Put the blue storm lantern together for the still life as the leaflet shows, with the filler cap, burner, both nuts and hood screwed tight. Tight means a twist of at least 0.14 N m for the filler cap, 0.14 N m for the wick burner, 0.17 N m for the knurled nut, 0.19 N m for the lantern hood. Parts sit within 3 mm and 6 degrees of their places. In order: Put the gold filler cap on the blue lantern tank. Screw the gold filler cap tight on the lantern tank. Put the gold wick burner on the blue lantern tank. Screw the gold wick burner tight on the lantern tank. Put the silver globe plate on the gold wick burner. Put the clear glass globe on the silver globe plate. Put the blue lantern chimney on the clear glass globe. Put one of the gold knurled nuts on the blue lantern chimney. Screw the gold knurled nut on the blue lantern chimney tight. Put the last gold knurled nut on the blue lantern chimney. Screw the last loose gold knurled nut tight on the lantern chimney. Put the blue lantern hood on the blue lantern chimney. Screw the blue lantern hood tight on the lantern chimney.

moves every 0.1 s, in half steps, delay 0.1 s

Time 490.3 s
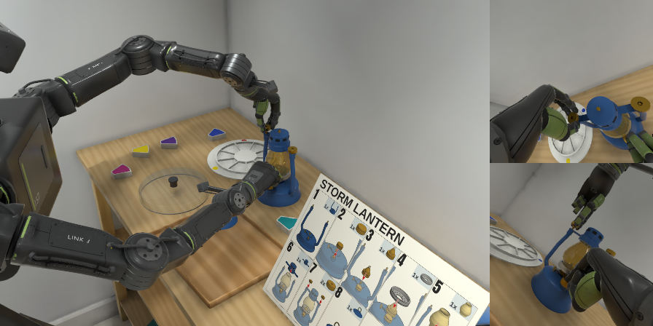C531 R508695550537572559539430560000t521544581i517547624m506544574r490540566l478538560e442668443 L508664574500600500433500425015t514470624i523442625m505438625r490457556l478458551e423617591

Ri503488495
Ri503487494 L500500500
L500502500t503478493m500510496
hold
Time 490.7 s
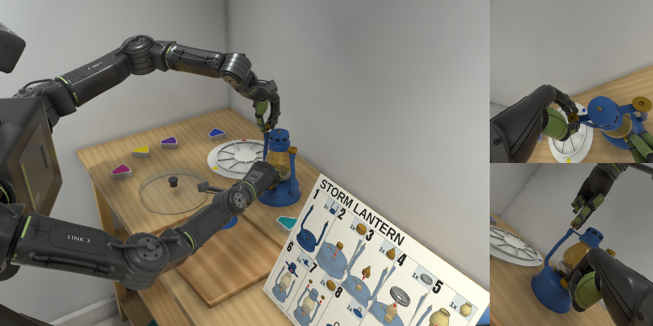C531 R508695550537572559539430560000t521544581i517548625m506544574r490540566l478538560e442668443 L508664575500600500433500425015t514470624i523442625m505438625r490457556l478458551e423617591

Ri503485494 L501504498
Ri504485493
Ri503485494 L501502498
Ri503488495 L504500498
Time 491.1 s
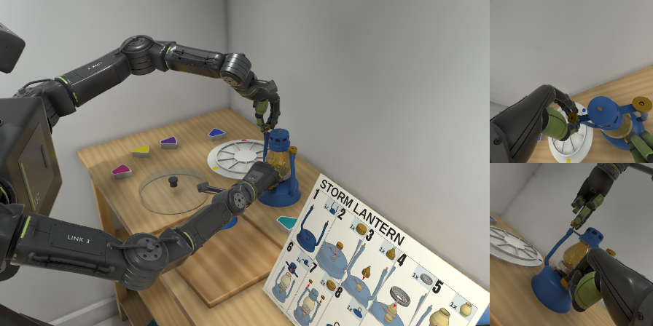C531 R508695550538572559539430560000t521544581i517547624m506544574r490540566l478538560e442668443 L508664575500600500433500425015t514470624i523442625m505438625r490457556l478458551e423617591

Ri503488495
L505498496
L504496495
L501498496
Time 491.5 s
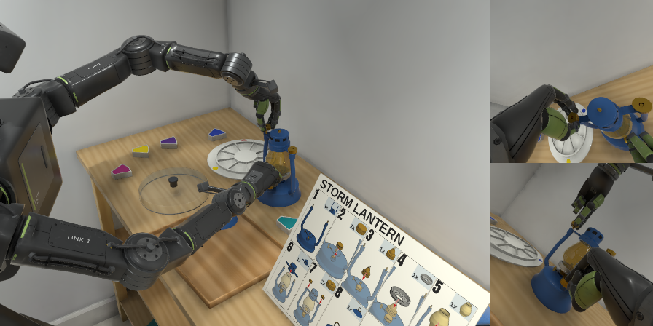C531 R508695550537572559539430560000t521544581i517548625m506544574r490540566l478538560e442668443 L508664575500600500433500425015t514469624i523442625m505438625r490457556l478458551e423617591

L498500499
L500502500
L500504500
Ri503486494
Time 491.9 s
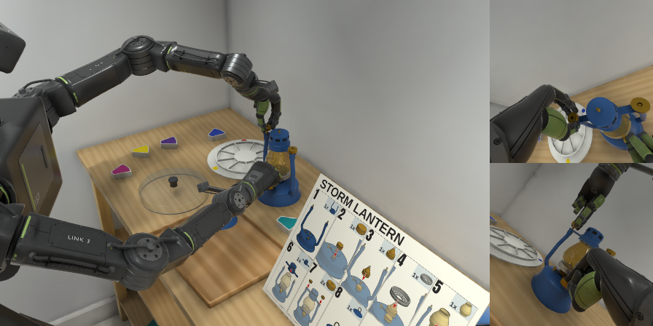C531 R508695550537572559539430560000t521544581i517548625m506544574r490540566l478538560e442668443 L508664574500600500433500425015t514470624i523442625m505438625r490457556l478458551e423617590

L501504498
L501504498
hold
L500502500
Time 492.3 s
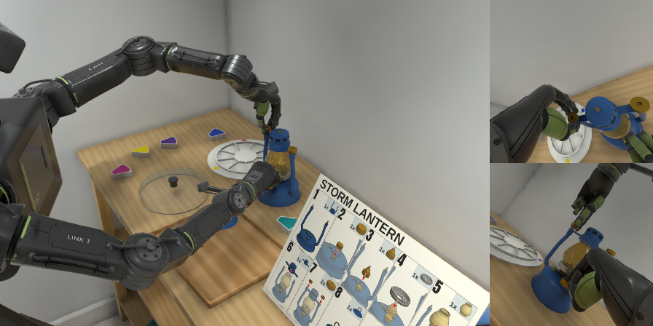C531 R508695550537572559539430560000t521544581i517548625m506544574r490540566l478538560e442668443 L508665574500600500433500425015t514470624i523442625m505438625r490457556l478458551e423617590

L501502498
L501502498
L501504498
hold
L500504500
L500506500
hold
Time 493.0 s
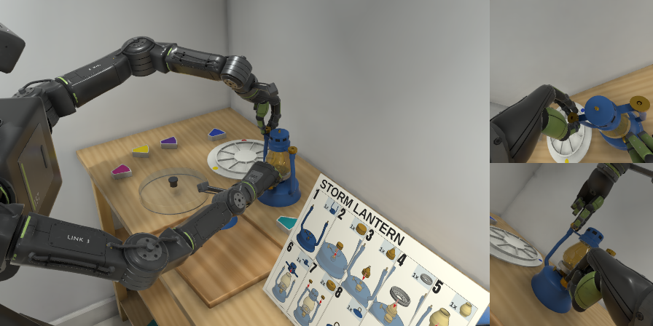C531 R508695550538572559539430560000t521544581i517548625m506544574r490540566l478538560e442668444 L508665574500600500433500425015t514470624i523442625m505438625r490457556l478458551e423618591

L501504498
hold
hold
L501500498
Lt504478492
hold
Ri503486493
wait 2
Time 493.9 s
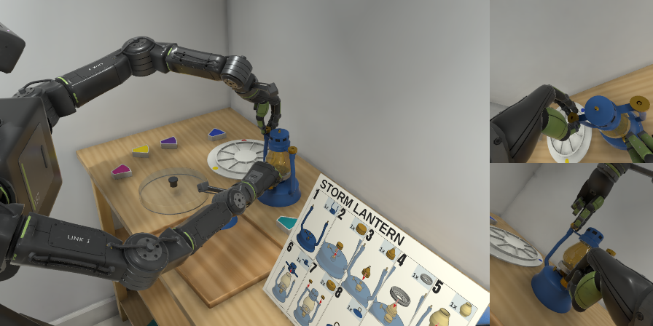C531 R508695550538572559539430560000t521544581i517548625m506544574r490540566l478538560e442669443 L508665574500600500433500425015t515469624i523442625m505438625r490457556l478458551e423617591

hold
Ri504484493
L501502498500508500500
L501502498500516500500
L501502498500524500500
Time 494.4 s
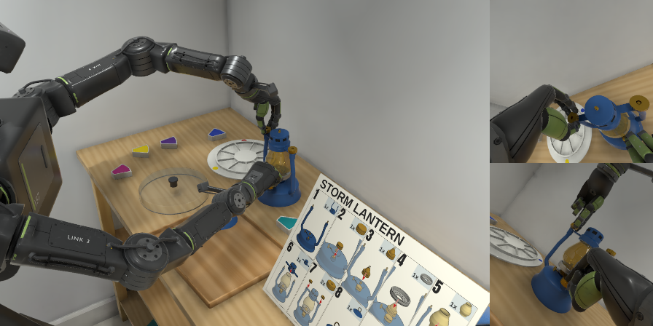C531 R508695550538572559539430560000t521544581i517549625m506544574r490540566l478538560e441669443 L508665574500600500432500427015t515469624i523442625m505438625r490457556l478458551e423618591

Ri504483493 L503502500500530500500
L501500498500534500500
Ri504484493 L501502498500536500500
Ri503486494 L503502500499536502500
